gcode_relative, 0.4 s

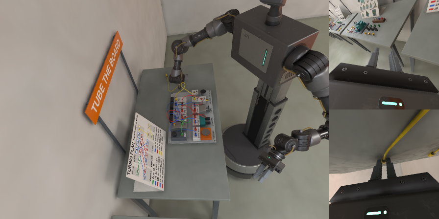R 307 -576 876, -38 -66 -64, 87 -50 0, 14. L 449 467 1086, 86 24 -45, -8 -81 -59, 28. Base. Camera 838 644 2083, -15 -62 -77, -88 43 -18

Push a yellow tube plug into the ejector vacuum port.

T1 G91 G1 X0.0 Y0.0 Z0.0 A0.0 B0.0 C0.0 S6.0
